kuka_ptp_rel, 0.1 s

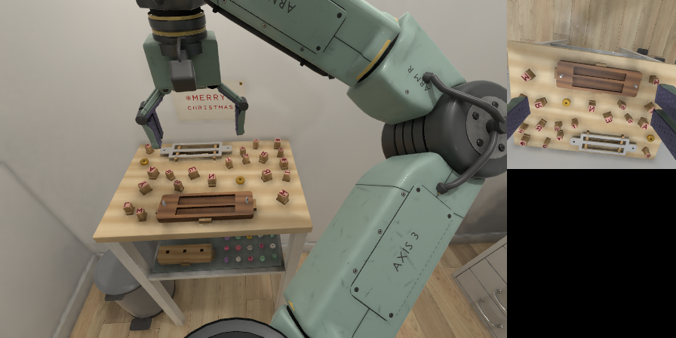R joints 61 115 -50 108 -50 115 -115, 560 11 257, 0 0 -100, 0 100 0, 120. Torso joints 580. Base. Camera 237 -16 475, 72 -14 -68, -19 -98 0

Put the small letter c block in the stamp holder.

PTP_REL {A1 -0.06, A2 0.00, A3 -0.08, A4 -0.03, A5 -0.04, A6 -0.01, A7 -0.01}
GRIP(120.0)
SET_base({forward 5.0, left 14.2, turn_left -1.50})
